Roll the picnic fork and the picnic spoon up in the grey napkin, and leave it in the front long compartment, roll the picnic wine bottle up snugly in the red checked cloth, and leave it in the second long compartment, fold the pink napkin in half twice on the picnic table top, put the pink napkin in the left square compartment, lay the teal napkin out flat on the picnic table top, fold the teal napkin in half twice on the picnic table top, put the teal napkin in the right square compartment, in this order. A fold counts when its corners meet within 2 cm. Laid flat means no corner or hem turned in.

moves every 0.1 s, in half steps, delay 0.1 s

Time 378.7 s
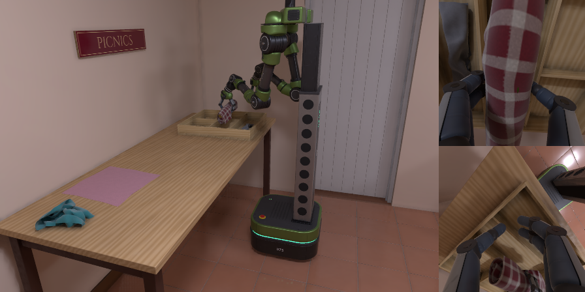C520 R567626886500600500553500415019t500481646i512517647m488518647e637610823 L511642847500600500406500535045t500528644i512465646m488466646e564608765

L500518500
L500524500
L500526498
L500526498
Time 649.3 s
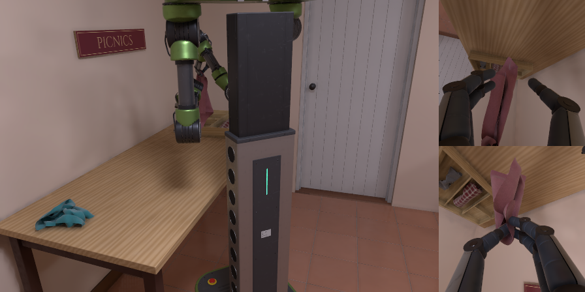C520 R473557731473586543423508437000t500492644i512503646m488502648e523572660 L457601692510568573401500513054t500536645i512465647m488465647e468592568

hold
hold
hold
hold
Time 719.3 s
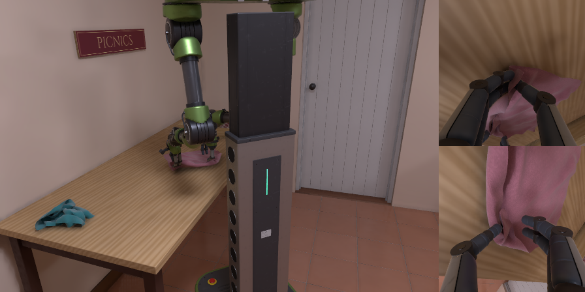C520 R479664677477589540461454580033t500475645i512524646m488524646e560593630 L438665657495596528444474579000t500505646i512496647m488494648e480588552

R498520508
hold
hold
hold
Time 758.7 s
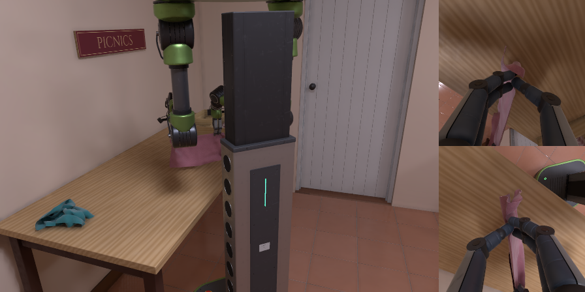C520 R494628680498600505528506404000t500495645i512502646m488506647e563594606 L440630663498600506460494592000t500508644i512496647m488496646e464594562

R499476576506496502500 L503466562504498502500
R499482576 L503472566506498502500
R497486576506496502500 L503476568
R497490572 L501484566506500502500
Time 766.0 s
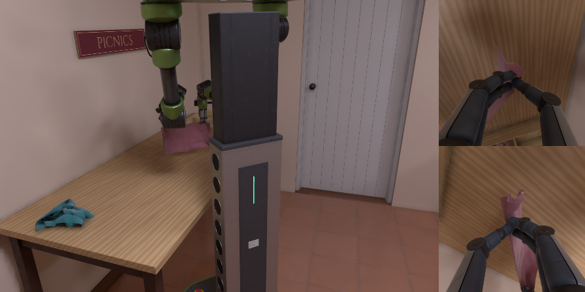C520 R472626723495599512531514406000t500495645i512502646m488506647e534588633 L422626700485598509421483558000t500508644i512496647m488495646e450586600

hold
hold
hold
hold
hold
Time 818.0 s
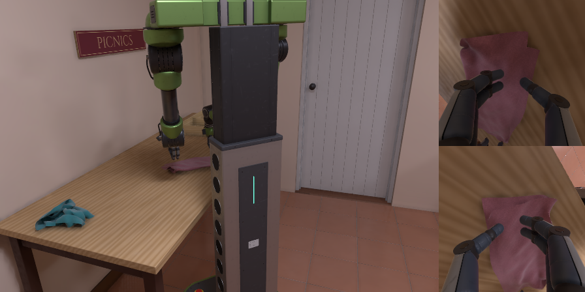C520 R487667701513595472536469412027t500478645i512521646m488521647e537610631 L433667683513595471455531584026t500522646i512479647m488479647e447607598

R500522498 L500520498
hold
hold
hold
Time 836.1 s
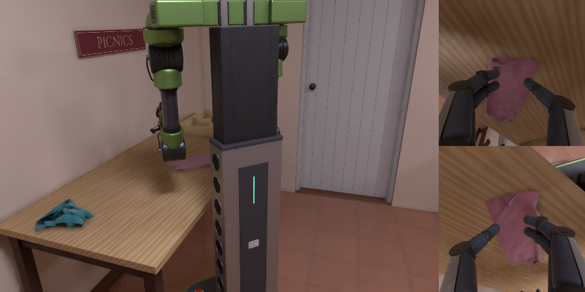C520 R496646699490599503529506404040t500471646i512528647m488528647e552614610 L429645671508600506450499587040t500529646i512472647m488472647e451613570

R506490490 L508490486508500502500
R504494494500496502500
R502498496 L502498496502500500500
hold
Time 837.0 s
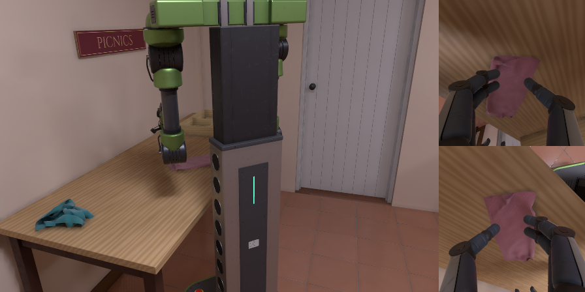C520 R497645698488599503532507406040t500471646i512528647m488528647e553614609 L430644669507599511449494586040t500529646i512472647m488472647e452614566

R490504514502520496500
R486510516502526496500
R484514518502530494500
R484522516502534494500
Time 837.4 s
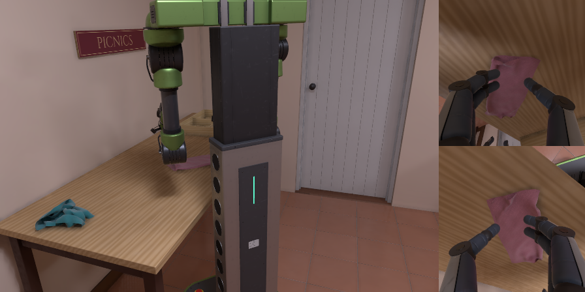C520 R495646701491599505520507402040t500471646i512528647m488528647e551614612 L430644669507599511449494586040t500529646i512472647m488472647e452614566

R484528516502534494500
R486536514502534494500
R488540514502534494500
R492546512502536494500
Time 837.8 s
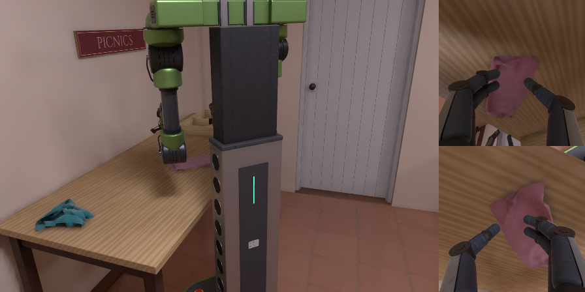C520 R492652704496600507500507400040t500471646i512528647m488528647e548613616 L430644669507599511449494586040t500529646i512472647m488472647e452614566

R494550508502536494500
R496554504502536494500
R496556504502532494500
R496558500502524496500
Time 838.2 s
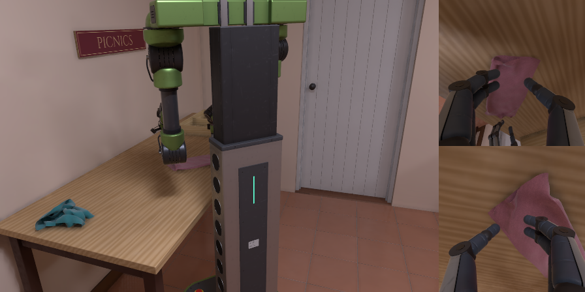C520 R492661705500600508480508402040t500471646i512528647m488528647e544613619 L430644669507599511449494586040t500529646i512472647m488472647e452614566

R498558500502516496500
R500552498
R502544498
R502528498
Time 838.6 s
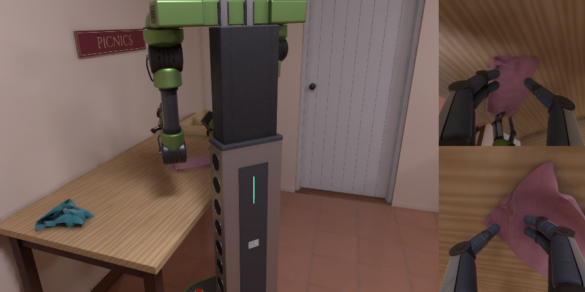C520 R491670706503600509473509404040t500471646i512528647m488528647e543612620 L430644669507599511449494586040t500529646i512472647m488472647e452614566

hold
hold
hold
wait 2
R500500498
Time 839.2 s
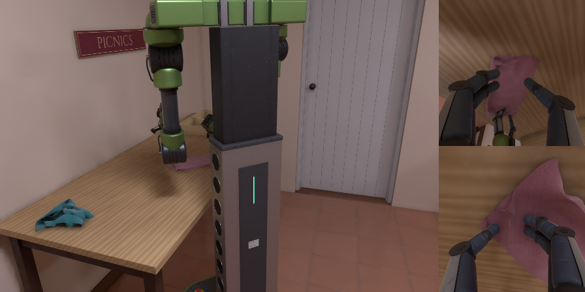C520 R491672706503600509473509404040t500471646i512528647m488528647e543612620 L430644669507599511449494586040t500529646i512472647m488472647e452614566

R500502498
hold
R502502498
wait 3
Rt500487501
Rt500486501
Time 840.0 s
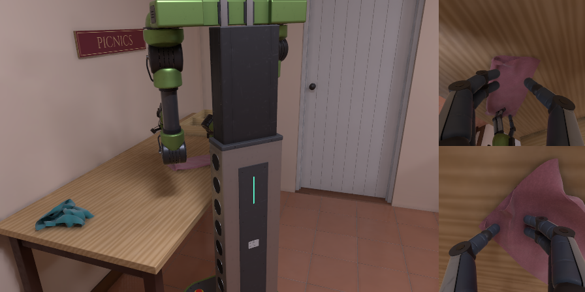C520 R491672706503600508473509404041t500469646i512527646m488527647e543612620 L430644669507599511449494586040t500529646i512472647m488472647e452614566

Rt500486501
Rt500486500
Rt500486499
Rt500486499
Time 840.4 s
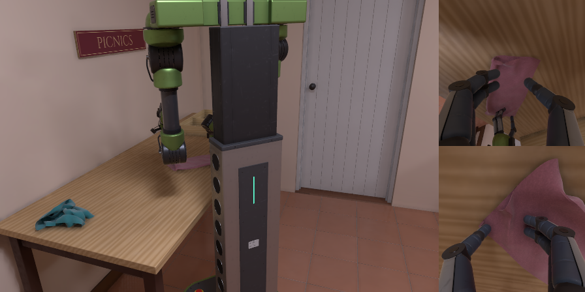C520 R491672706503600508473509404060t500451647i512527646m488527647e543612620 L430644669507599511449494586040t500529646i512472647m488472647e452614566

Rt500488499
Rt500491499
Rt500493499
Rt500495500
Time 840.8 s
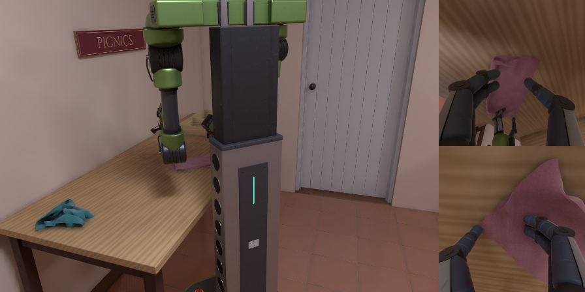C520 R491672706503600508473509404072t500438646i512527646m488527647e543612620 L430644669507599511449494586040t500529646i512472647m488472647e452614566

R500502498500500500500
hold
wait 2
L510504496498500500500
L520510492494500500500
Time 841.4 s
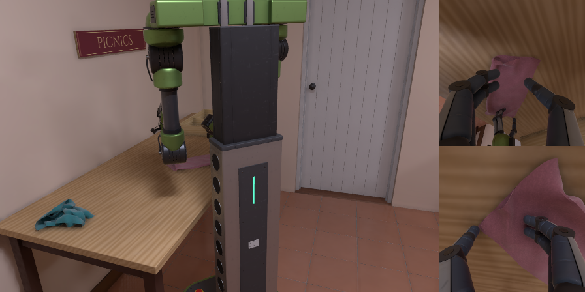C520 R491672706503600508473509404075t500435646i512527646m488527646e543612620 L430644669507599511449494586040t500529646i512472647m488472647e452614566

L534518488490502498500
L546526485486502498500
L556534485482504496500
L564538485478504496500
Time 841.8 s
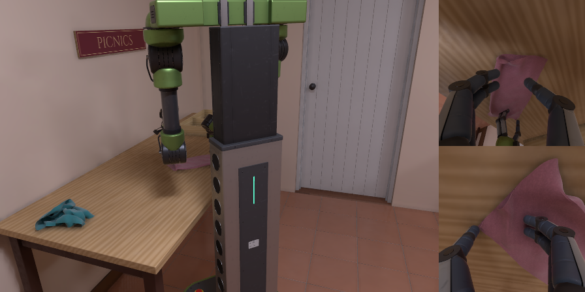C520 R491672706503600508473509404075t500435646i512527646m488527646e543612620 L436648667508600505450500587040t500529646i512472647m488472647e452614566

L566542485474504496500
L564544485472504496500
L556546485472504494500
L546544487472504494500
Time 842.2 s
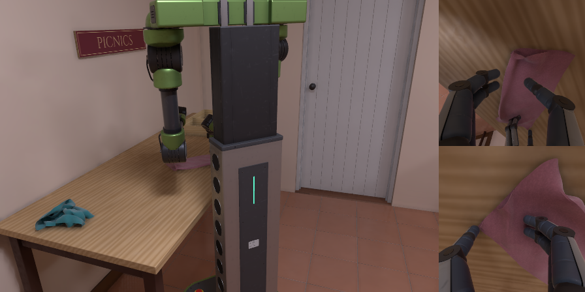C520 R491672706503600508473509404075t500435646i512527646m488527646e543612620 L447655664510599490452514587040t500529646i512472647m488472647e452613571

L534544490474502494500
L522540494476502496500
L512542496482502496500
L506542498
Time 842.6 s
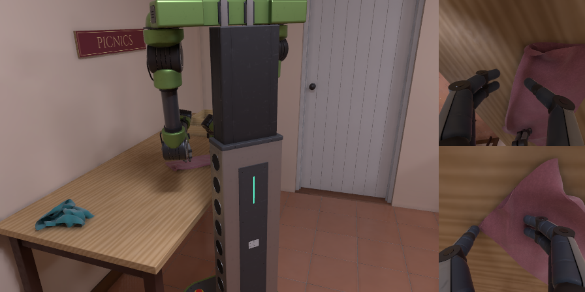C520 R491672706503600508474509404075t500435646i512527646m488527646e543612620 L452662662512596475454528584040t500529646i512472647m488472647e453613576

L502538498
L498530496
L488520492
L478514486
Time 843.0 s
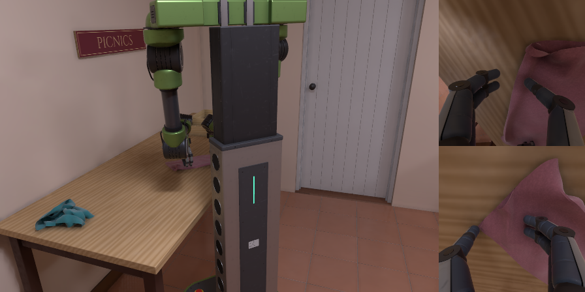C520 R491672706503600508474509404075t500435646i512527646m488527646e543612620 L452668662513595472455531584040t500529646i512472647m488472647e453613577

L470506482
L466504480
L464502480
L464502480
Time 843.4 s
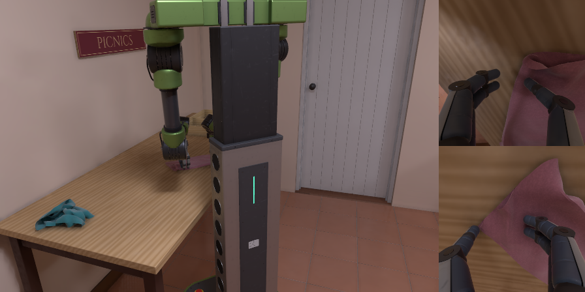C520 R491672706503600508473509404075t500435646i512527646m488527646e543612620 L447670659513595472455531584040t500529646i512472647m488472647e452613574

L466500480
L466500478
L468500478
L468500478
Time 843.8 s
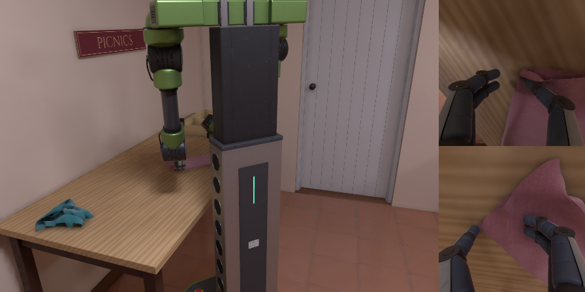C520 R491672706503600508473509404075t500435646i512527646m488527646e543612620 L441670656513595472455531584040t500529646i512472647m488472647e452613571

L468500480
L468500482
L470500484
L472498486
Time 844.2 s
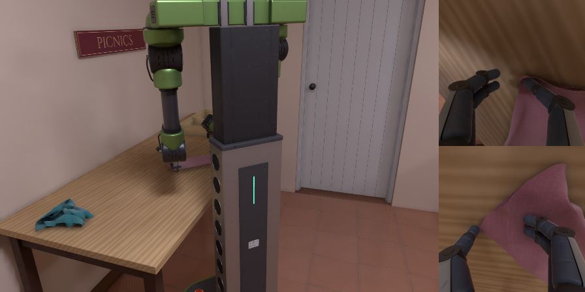C520 R491672706502600508473509404075t500435646i512527646m488527646e543612620 L436670654513595472455531584040t500529646i512472647m488472647e452614569

L474496488504500504500
L476490490508500504500
R504502500 L476480490510500506500
L478470494514498508500t500499499
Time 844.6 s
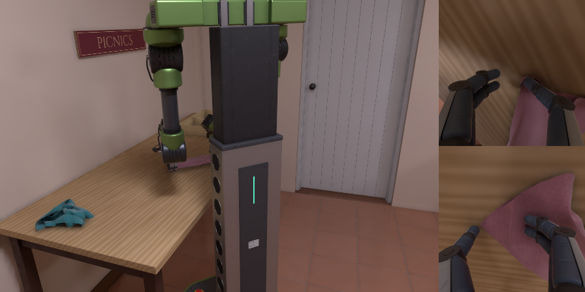C520 R491672706502600508473508404077t500435646i512528647m488530647e543612620 L432669652512596475455528585040t500529646i512472647m488472647e452614566

L482462496518498508500
L484456502522496506500
L490450514524496504500
R502502498 L494446524526496504500t500501501
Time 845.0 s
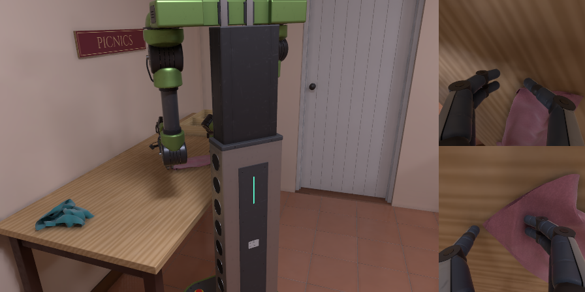C520 R491672706502600508473508404077t500435646i512528647m488529647e543612620 L428663652509599485453517587039t500528645i512472647m488472647e453614562

L500444534528496504500
L504442540528496502500
L506446542524496502500
L506450540520496502500
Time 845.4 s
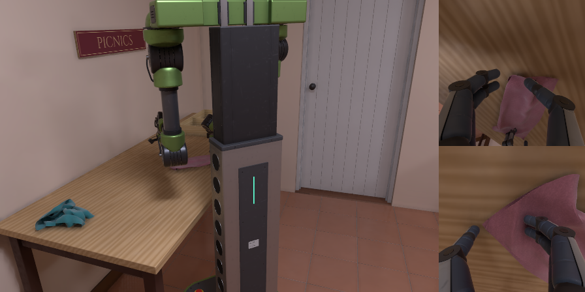C520 R491672706502600508473508404076t500435646i512528647m488529647e543612620 L428654658507600501451503587040t500529646i512472647m488472647e453614560

L506460534516498502500
L506470526512498502500
L504482516508498500500
hold
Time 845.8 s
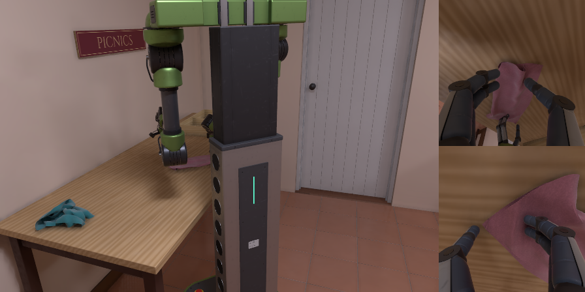C520 R491672706502600508473508404076t500435646i512528647m488529647e543612620 L429648664506599510449495586040t500529646i512472647m488472647e453614562

hold
hold
hold
L502502504498502502500t500507500i500492500m500492500
L502508510
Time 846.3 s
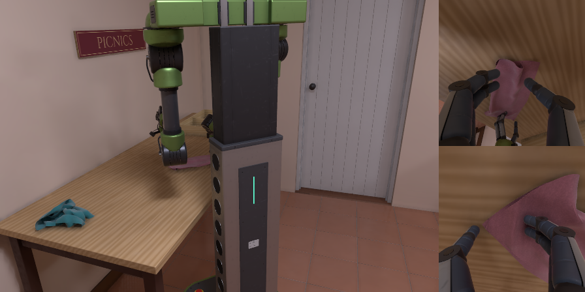C520 R491672706502600508473508404076t500435646i512528647m488529647e543612620 L429647665507599511449494586040t500529646i512472647m488472647e453614562

L502516520496504502500
L504524526494504502500
L504532532490504504500
L502538532490506504500
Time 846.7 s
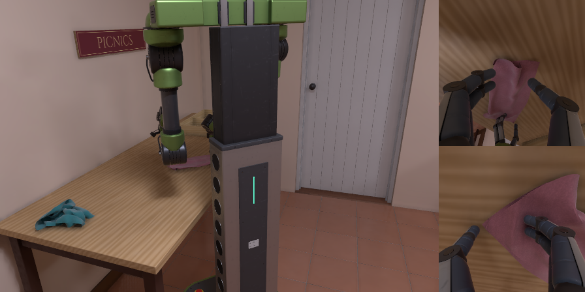C520 R491672706502600508473509404076t500435646i512528647m488529647e543612620 L429650668506600508451496587054t500536646i512465647m488465647e452614567

L500540530490506504500
L500542526490506504500
L502544520490506504500
L502544516490506504500
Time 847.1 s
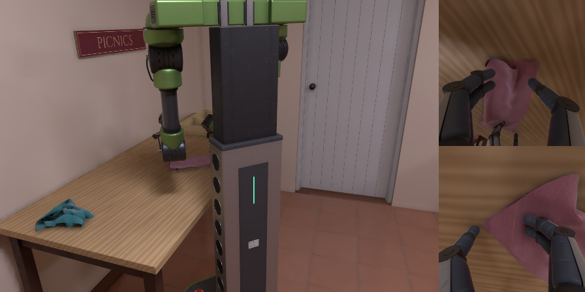C520 R491672706502600508473508404076t500435646i512528647m488529647e543612620 L429657673503600502454500589055t500536646i512465647m488464647e451613573

L502546508492504504500
L500546504
L500546500498502502500
L500542498
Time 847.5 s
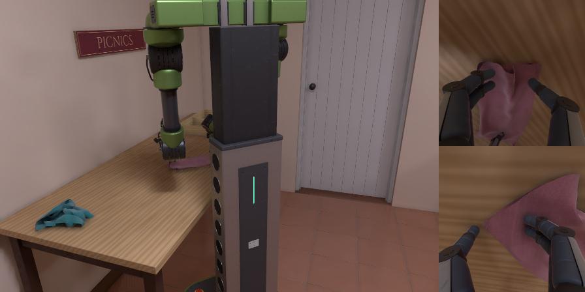C520 R491672706502600508473508404076t500435646i512528647m488529647e543612620 L430665675501600497456503590055t500536646i512465647m488464647e451613576

L500534498
L500526498
hold
hold
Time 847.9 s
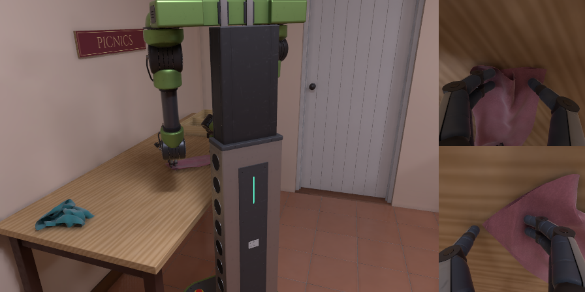C520 R491672706502600508473509404076t500435646i512528647m488529647e543612620 L429671675501600497456503590055t500536646i512465647m488464647e451613576

L502502498
hold
hold
hold
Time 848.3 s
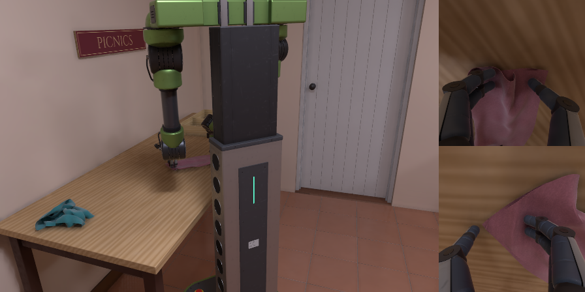C520 R491672706502600508473508404076t500435646i512528647m488529647e543612620 L429671675501600497456503590055t500536646i512465647m488464647e451613575

hold
L500500500
L500502500
hold
L502504498
L502504498
L502504498
